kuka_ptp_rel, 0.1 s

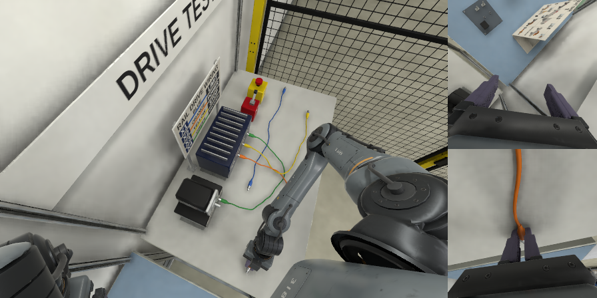R joints 32 45 -112 118 -19 -39 20, 82 -70 17, -11 40 -91, -97 -26 0, 14. L joints 149 17 -126 134 -74 44 151, 309 216 476, -10 45 -89, 53 77 34, 94. Torso joints 623. Base. Head -46 63. Camera 204 -45 876, 32 -33 -89, -72 -70 0

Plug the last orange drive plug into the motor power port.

R: PTP_REL {A1 -0.11, A2 0.93, A3 -0.05, A4 1.29, A5 1.57, A6 -0.96, A7 1.22}
R: GRIP(0.0)
